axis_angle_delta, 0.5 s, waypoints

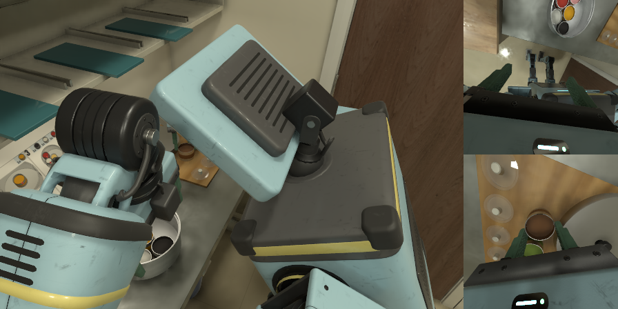R 527 -325 914, 0 0 -100, 90 44 0, 56. L 308 218 1206, 0 -21 -98, -2 -98 21, 110. Base. Camera 129 464 1582, 22 -75 -63, -95 -31 4

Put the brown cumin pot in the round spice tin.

right position: 0.0 0.0 2.0; gripper: 4.4
left position: 0.0 0.0 0.0
base: 0.0 0.0 0.0
